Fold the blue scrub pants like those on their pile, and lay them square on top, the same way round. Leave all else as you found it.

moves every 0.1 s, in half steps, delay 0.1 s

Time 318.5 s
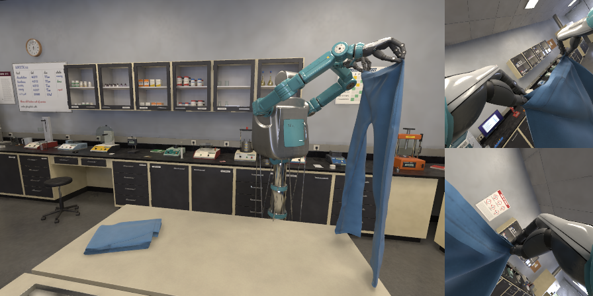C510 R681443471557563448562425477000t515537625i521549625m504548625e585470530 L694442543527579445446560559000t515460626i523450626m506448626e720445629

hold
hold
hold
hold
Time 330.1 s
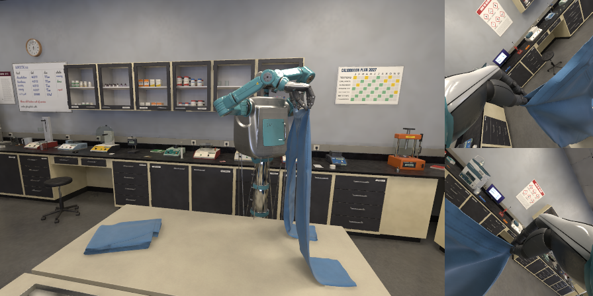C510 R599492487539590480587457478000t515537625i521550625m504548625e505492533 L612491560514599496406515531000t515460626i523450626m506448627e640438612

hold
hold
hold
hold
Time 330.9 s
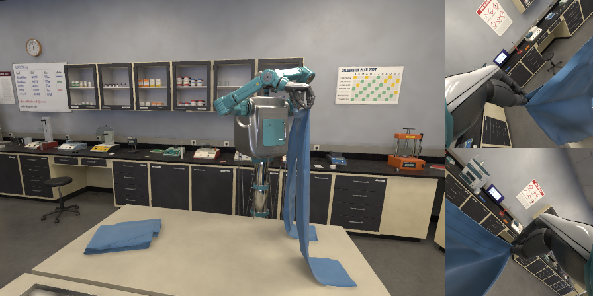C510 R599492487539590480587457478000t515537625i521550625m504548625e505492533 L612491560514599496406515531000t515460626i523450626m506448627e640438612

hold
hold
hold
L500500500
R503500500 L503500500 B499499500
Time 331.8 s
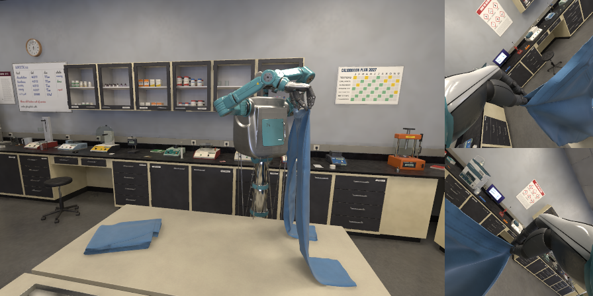C510 R599492487539590480587457478000t515537625i521550625m504548625e505492533 L613491560514599496406515531000t515460626i523450626m506448627e640438613

R515498496 L515500496 B495494500
R519498495 L518500496 B494493500
R520498497 L520498497 B493493500
R522500495 L522498495 B492492500
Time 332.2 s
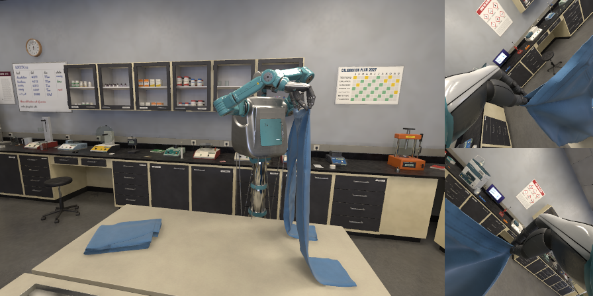C510 R599492486539590480587457477000t515537625i521550625m504548625e505492533 L613492560514599496406515531000t515460626i523450626m506448627e639438614

R525498496 L523498494 B492491500
R525498493 L526500495 B491490500
R527498492 L528500493 B491490500
R529500492 L529498492 B491489500
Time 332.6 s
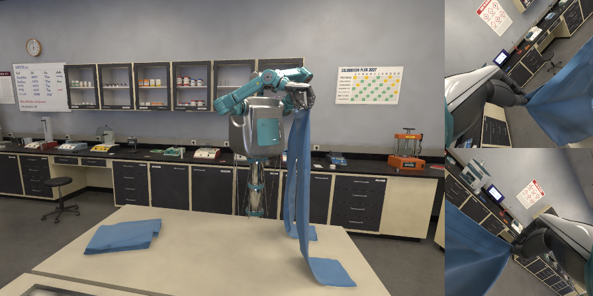C510 R599492486539590480587457478000t515537625i521550625m504548625e505491533 L613492560514599496406515531000t515460626i523450626m506448627e638439616

R531498494 L531498494 B490489500
R532500492 L532498492 B489489500
R532498492 L533500494 B489488500
R533498494 L533498494 B489488500
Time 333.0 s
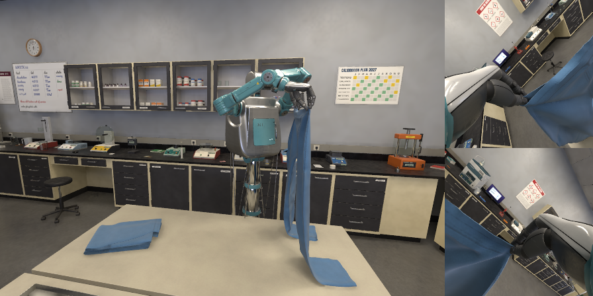C510 R599492486539590480587457478000t515537625i521550625m504548625e505490533 L613492560514599496406515531000t515460626i523450626m506448627e636439618

R532498492 L532498492 B489488500
R534500491 L534500491 B489488500
R535498493 L534500491 B489487500
R533498494 L534498491 B489488500
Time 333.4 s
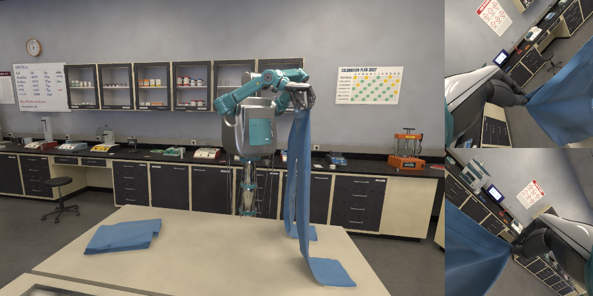C510 R599492486539590480587457478000t515537625i521550625m504548625e505490534 L613492560514599496406515531000t515460626i523450626m506448627e634440620

R532498492 L532498492 B489488500
R532500492 L533498494 B490488500
R532500492 L532500492e515498509 B490488500
R529500492 L531500491 B490489500
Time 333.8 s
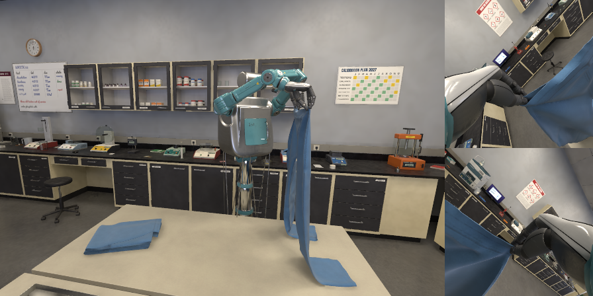C510 R599492485539590480587457478000t515537625i521550625m504548625e506488536 L613492559514599496406515531000t515460626i523450626m506448627e631441623

R528498493 L528498493 B490490500
R526496495 L528498496 B491490500
R528496496 L528498496 B492491500
R526500495 L525500493 B492492500
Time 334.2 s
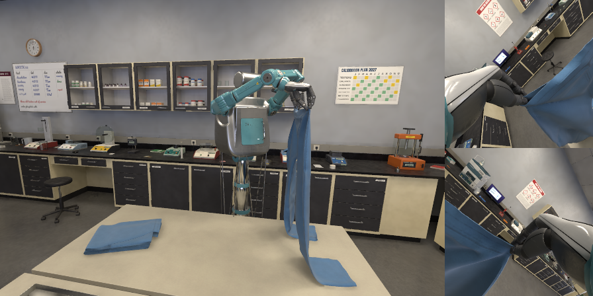C510 R599491486539590480587457478000t515537625i521550625m504548625e507486539 L613491559514599496406515531000t515460626i523450626m506448627e628441626

R522500493 L522500493 B493492500
R519498495 L520500497 B494492500
R518498496 L516498498 B494493500
R515500496 L513500497 B495495500
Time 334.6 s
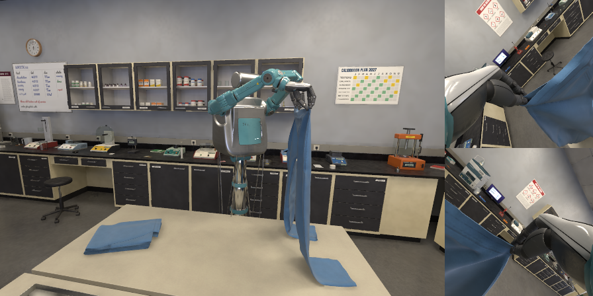C510 R599492485539590480587457478000t515537625i521550625m504548625e508485541 L613491559514599496406515531000t515460626i523450626m506448627e626442628

R513498497 L513500497 B496496500
R512498499 L513500497 B497497500
R509500498 L509498498 B497497500
R503500498 L504498499
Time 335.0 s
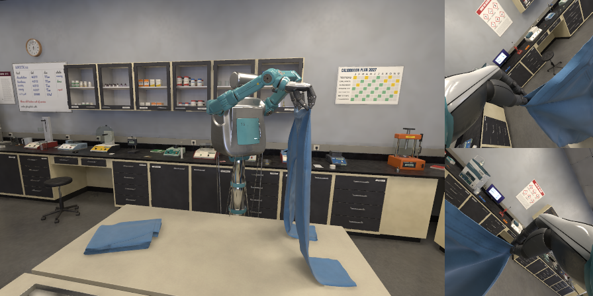C510 R600492485539590480587457478000t515537625i521550625m504548625e510484543 L613492559514599496406515531000t515460626i523450626m506448627e625443628

hold
hold
hold
hold
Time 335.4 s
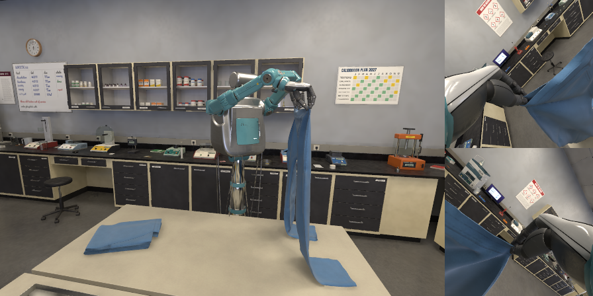C510 R600492485539590480587457478000t515537625i521550625m504548625e510484543 L613492559514599496406515531000t515460626i523450626m506448627e625443629

hold
hold
hold
L500500500
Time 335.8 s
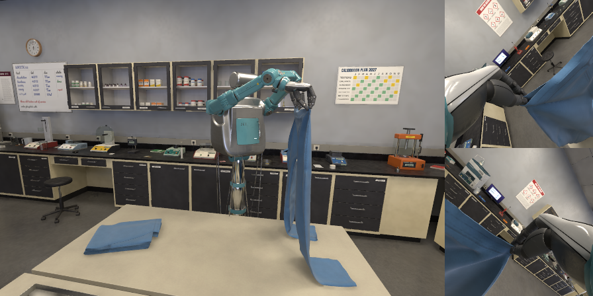C510 R599492485539590480587457478000t515537625i521550625m504548625e510484543 L613492559514599496406515531000t515460626i523450626m506448627e625443628

hold
hold
hold
hold
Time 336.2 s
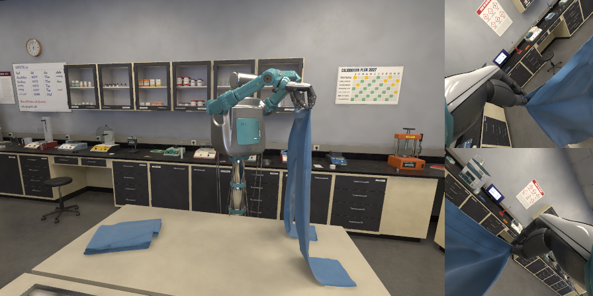C510 R599492485539590480587457478000t515537625i521550625m504548625e510484543 L613492559514599496406515531000t515460626i523450626m506448627e625443628

hold
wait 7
R492508503 L492508503500502500500
R482518506 L482518506
R474526505500502500500 L475524507500504500500
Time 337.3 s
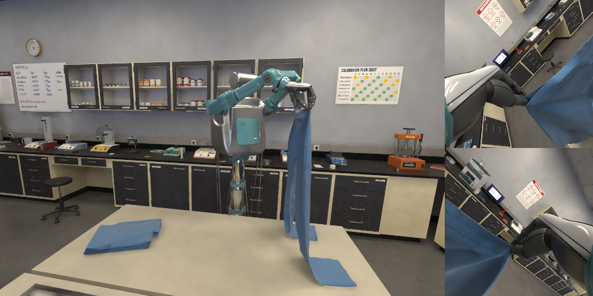C510 R599493486539590480587457478000t515537625i521550625m504548625e507486542 L612493559514599496406515532000t515460626i523450626m506448627e625443628

R471526505499502498500 L471526505500504500500
R469528506 L469528506501504502500
R469532509500502500500 L469532509501504502500
R467534510 L467536510501506502500
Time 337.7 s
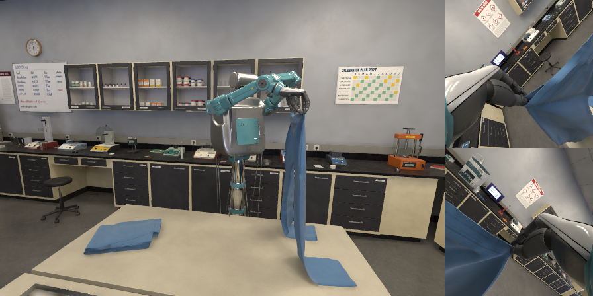C510 R593499487539589479587456477000t515537625i521550625m504548625e497492539 L606499560514599495407514535000t515460626i523450626m506448627e623444626

R465536510498502501500 L465536510500506500500
R462538510 L462538510500506500500
R459540509500502500500 L459540509501506502500
R459542509500502500500 L459542509501506502500e481508482
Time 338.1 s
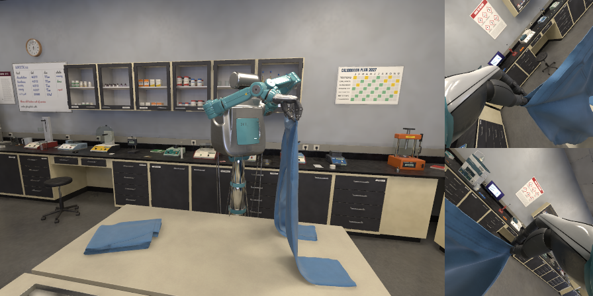C510 R586506488539589477587456476000t515537625i521550625m504548625e489497539 L600506562514599495409514538000t515460626i523450626m506448627e622446623

R459544509 L459542509501506502500e478508482
R457544511500502500500 L457544511501506502500
R456544512 L456544512500506503500
R456546512498502501500e449514510 L456544512500508503500
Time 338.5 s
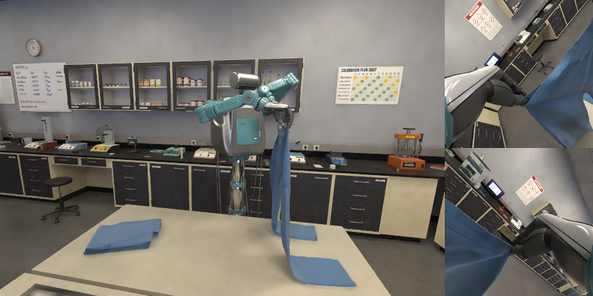C510 R576516491539589476586456474000t515537625i521550625m504548625e475504541 L590516564512599495411513543000t515460626i523450626m506448627e616449618

R455546510498502501500 L456544512500508500500e482528471
R455546510500502500500 L456546512500508500500e489548463
R456548512500502500500 L455546510501506502500e495562461
R456546512 L457546511501506502500e493570462
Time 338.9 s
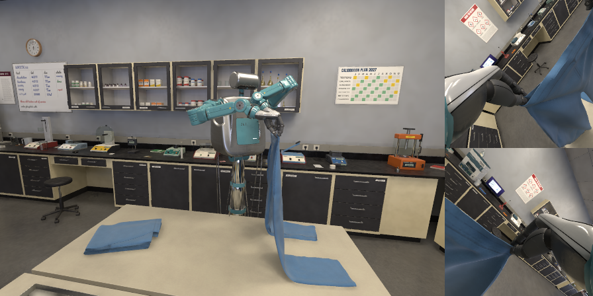C510 R567526493538589475586456473000t515537625i521550625m504548625e464507544 L580526567511599494413513548000t515460626i523450626m506448626e614458611

R457544511500502500500 L457546511501506502500e490572465
R457544511500504500500 L457544511501508502500e487576467
R459544512 L457544511501508502500e485574471
R459542512498502501500 L459544512500506500500e477558477
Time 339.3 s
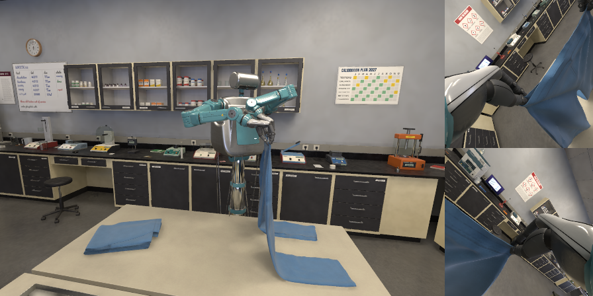C510 R558536495537589473585456472000t515537625i521550625m504548625e455510548 L571536569510599495415511552000t515459626i523450626m506448626e611474604

R460540511 L460542511498506501500e474548483
R462540510 L462538510498506501500e476550486
R463538509500502500500 L463538509501506502500e477556487
R465536507 L466536509501506502500e477554490
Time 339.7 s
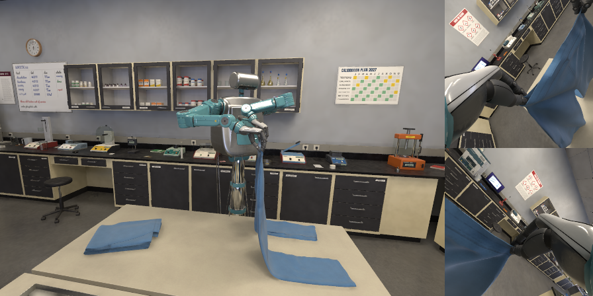C510 R550543497537589473585456471000t515537625i521550625m504548625e449511551 L564543571509599494417511555000t516459626i523450626m506448626e607482601

R468534508498502501500 L467534510e478548492
R471532508 L471530508500504500500e477540493
R472526507500502500500e489500509 L472528507500506500500e479534496
R476528509501502502500e484504512 L475526507
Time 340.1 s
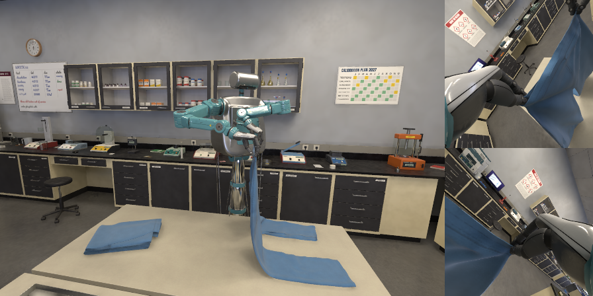C510 R543552499536589471585456470000t515537625i521550625m504548625e443511555 L556552573509599494419511558000t516459626i523450626m506448626e601494599

R479518506e487498510 L479520506
R488514504e491494505 L488514504500502500500
Re498500501
hold
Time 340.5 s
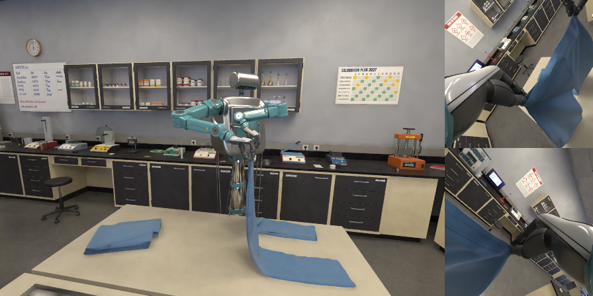C510 R539555500536589471585456470000t515537625i521550625m504548625e441511556 L552555574509599494421511560000t516459626i523450626m506448626e598496599

R500500500
hold
hold
hold
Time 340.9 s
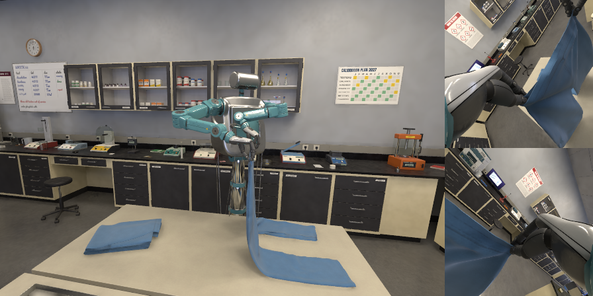C510 R539555500535589471585456469000t515537625i521550625m504548625e441511557 L552555574508599494421510560000t516459626i523450626m506448626e598496599

hold
L500498500
hold
hold
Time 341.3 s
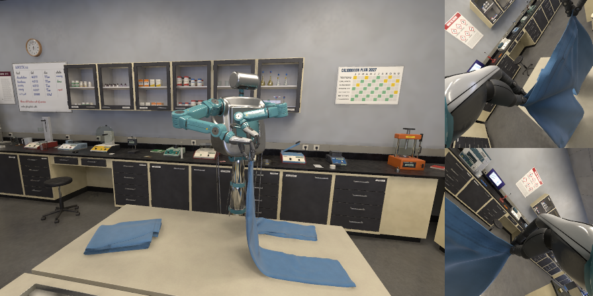C510 R539555500535589471585456469000t515537625i521550625m504548625e441511557 L552555574508599494421510560000t516459626i523450626m506448626e598496599

L501498502
hold
hold
hold
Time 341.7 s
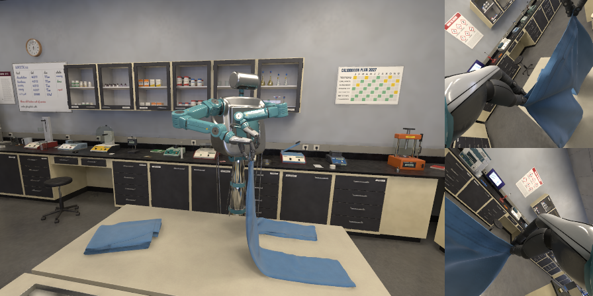C510 R539555500535589471585456469000t515537625i521550625m504548625e441511557 L553555574508599494421510560000t516459626i523450626m506448626e599496599

hold
hold
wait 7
R502500499
R504500499 L503500500 B499499500
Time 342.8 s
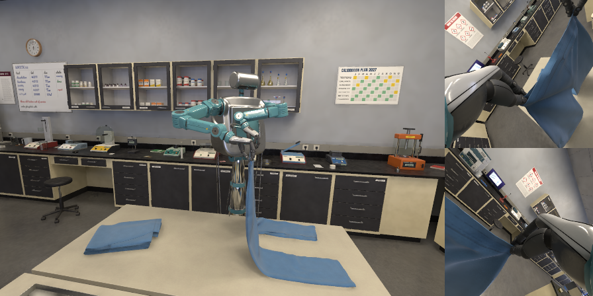C510 R539555500535589471585456469000t515537625i521550625m504548625e441511557 L553555574508599494421510560000t516459626i523450626m506448626e599496599

R506498501 L506500498 B498498500
R507498499 L507498499 B498497500
R509498498 L507498499 B497496500
R510500497 L512498499 B496496500
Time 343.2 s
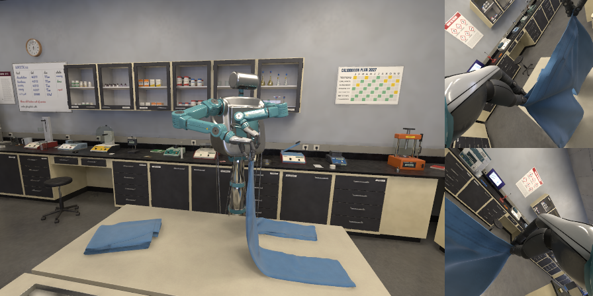C510 R539555500536589471585456469000t515537625i521550625m504548625e441512556 L553555574508599494421510560000t516459626i523450626m506448626e598495599

R512500499 L513500497 B496495500
R514500499 L516500498 B496494500
R518500496 L516500498 B495493500
R519498495 L518498496 B494493500
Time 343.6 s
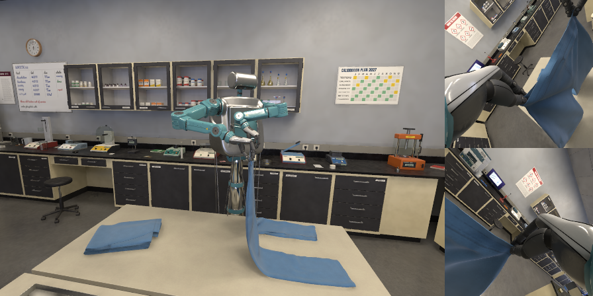C510 R539555500535589471585457469000t515537625i521550625m504548625e440513555 L553555574508599494421510560000t516459626i523450626m506448626e598495600

R519498495 L520498497 B493493500
R522498498 L523498497 B493492500
R523500497 L524500499 B493491500
R525500496 L525500496 B493490500
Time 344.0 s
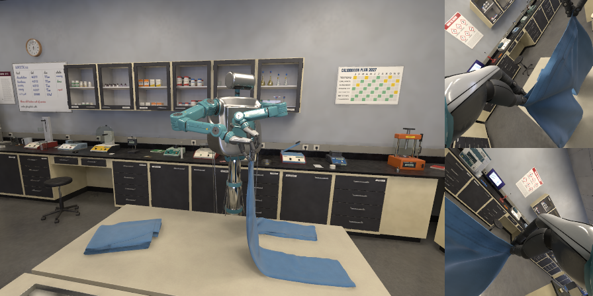C510 R539555500535589471585456470000t515537625i521550625m504548625e439515554 L553555574508599494421510560000t516459626i523450626m506448626e598494602

R525500493 L526500495 B492490500
R526500495 L526498495 B491489500
R529498498 L530498496 B491489500
R530498496 L530500496 B491489500
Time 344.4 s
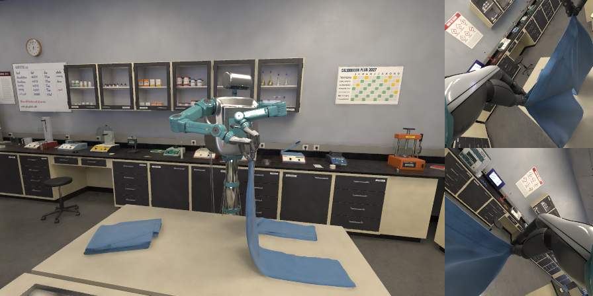C510 R539556499535589472585457469000t515537625i521550625m504548625e438517553 L552555573508599494421510560000t516459626i523450626m506448626e598494604

R532498495 L532500495 B490488500
R532500492 L533500494 B490488500
R531500494 L531498494 B490488500
R532500495 L532498495 B490487500
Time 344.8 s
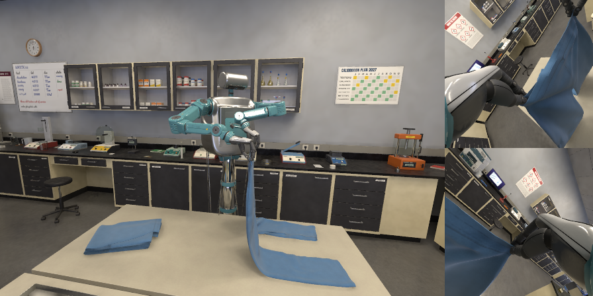C510 R539555499535589471585457469000t515537625i521550625m504548625e438519553 L553555573508599494421510560000t516459626i523450626m506448626e597493607

R535498496 L535498496 B489487500
R535498493 L533500494 B489487500
R533500494 L533500494e526488513 B490487500
R535500496 L536500494 B490487500
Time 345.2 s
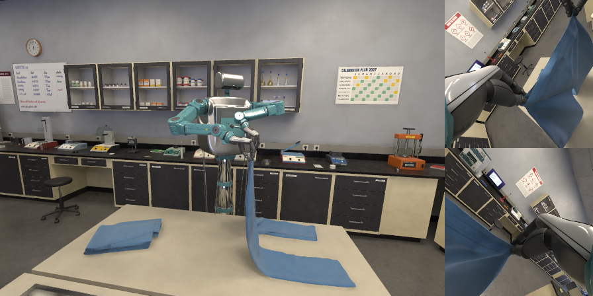C510 R539555499535589471585457469000t515537625i521550625m504548625e437520552 L552555573508599494421510560000t516459626i523450626m506448626e596492611

R535500493e534498491 L536498494 B489487499
R535498493 L535498496 B489487500
R535498496 L533498497 B489487500
R533500497 L533500494 B490487500
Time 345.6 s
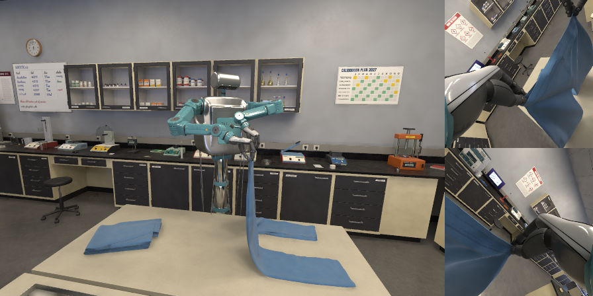C510 R539555499535589471585456469000t515537625i521550625m504548625e437521552 L552555573508599494421510560000t516459626i523450626m506448626e594490616

R533500494 L535500493 B490487500
R532500492 L535500493 B490487500
R533498494 L532498495 B490488500
R530498496 L530498496 B490488500
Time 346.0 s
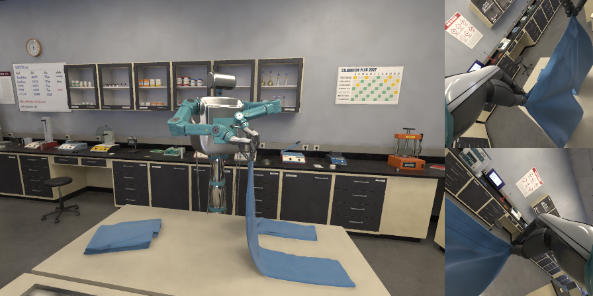C510 R539555499535589471585457469000t515537625i521550625m504548625e437521552 L552555573508599494421510560000t516459626i523450626m506448626e592489620

R530498496 L530500496 B490489500
R529500495 L529500495 B491489500
R529500495 L529498495 B492489500
R528500493 L526498495 B492490500
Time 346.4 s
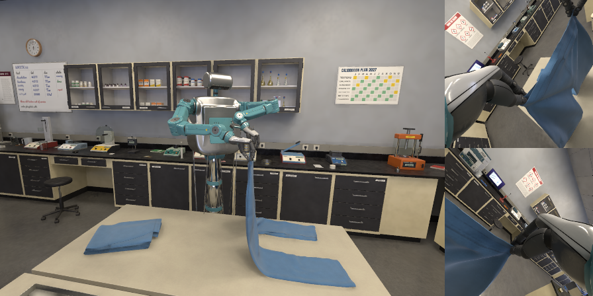C510 R539555499535589471585457469000t515537625i521550625m504548625e437521553 L552555573508599494421510560000t516459626i523450626m506448626e589489625

R525498493 L526500495 B492491500
R523498497 L524500499 B492491500
R522498498 L524500499 B493491500
R520498497 L520498497e511490511 B494492500
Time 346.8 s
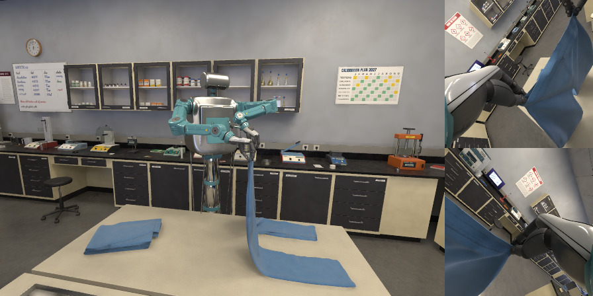C510 R539555499535589471585457469000t515537625i521550625m504548625e438520554 L552555573508599494421510560000t515459626i523450626m506448626e587489629

R519500495 L519498495 B494493500
R519500495 L518500496 B494493500
R517500499 L516500498 B495494500
R513498500 L513498500 B496495500
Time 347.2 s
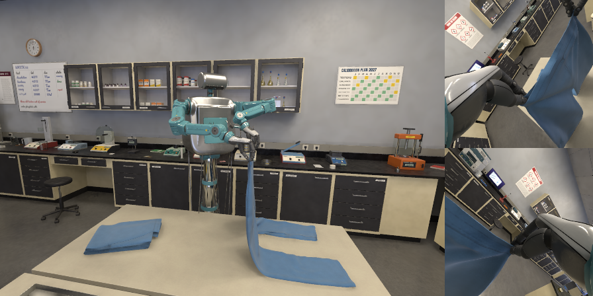C510 R539555499535589471585456469000t515537625i521550625m504548625e438520555 L552555573508599494421510560000t515459626i523450626m506448626e586487630

R510500497 L512498499 B497496500
R512500499 L512500499 B497496500
R509500498 L509500498 B497497500
R504498499 L504500499 B498498500
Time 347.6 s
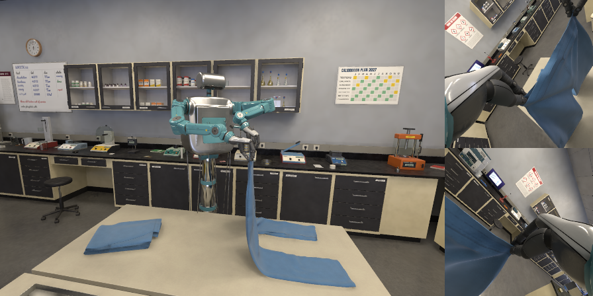C510 R539555499535589471585456469000t515537625i521550625m504548625e439519555 L552555573508599494421510560000t515459626i523450626m506448626e584487633

R503498500
L503500500 B500499500
hold
hold
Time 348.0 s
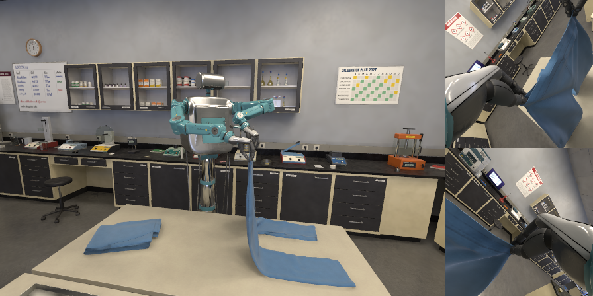C510 R539555499535589471585456469000t515537625i521550625m504548625e439519555 L552555573508599494421510560000t515459626i523450626m506448626e584487633

hold
hold
hold
hold
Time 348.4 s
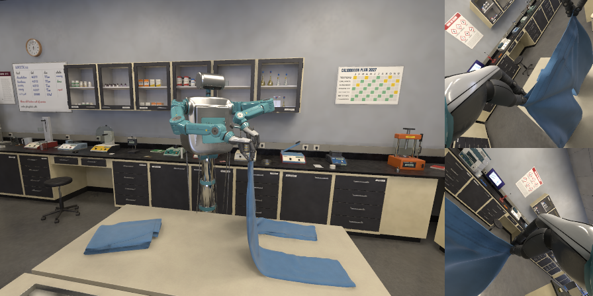C510 R539555499535589471585456469000t515537625i521550625m504548625e439519555 L552555573508599494421510560000t515459626i523450626m506448626e584487633

hold
hold
hold
hold
Re499504498 Le501502502
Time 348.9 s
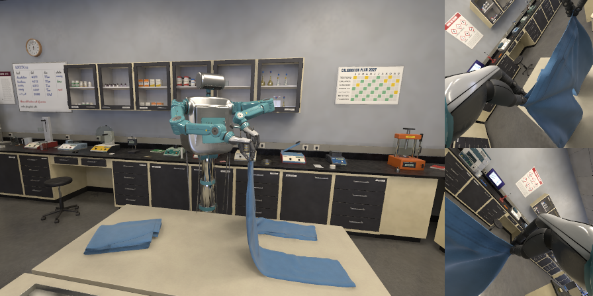C510 R539555499535589471585456469000t515537625i521550625m504548625e439519555 L552555573508599494421510560000t515459626i523450626m506448626e584487633

R500498500
Re498508497 L500498500e501506502
Re498510497 Le502508503
Re496514495 Le502510503
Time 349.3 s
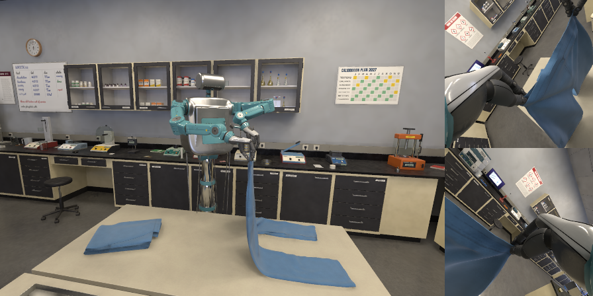C510 R539555499535589471585456469000t515537625i521550625m504548625e439520555 L552555573508599494421510560000t515459626i523450626m506448626e584488633

Re496512495 Le501508504
Re496514495 Le501510504
Re498516494 Le501512504
Re498518494 Le501512504
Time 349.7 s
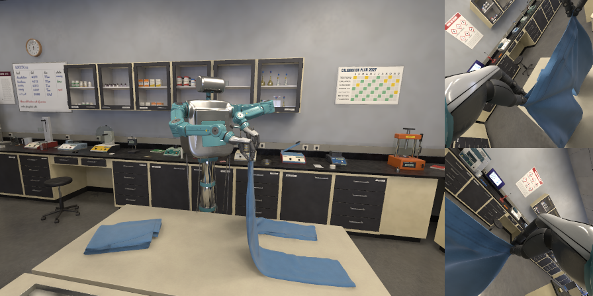C510 R539555499535589471585456469000t515537625i521550625m504548625e438524554 L552555573508599494421510560000t515459626i523450626m506448626e584491634

Re498518494 Le501514504
R500496500e498518494 Le501516504
Re498520494 Le502516506
Re498522494 Le501518507
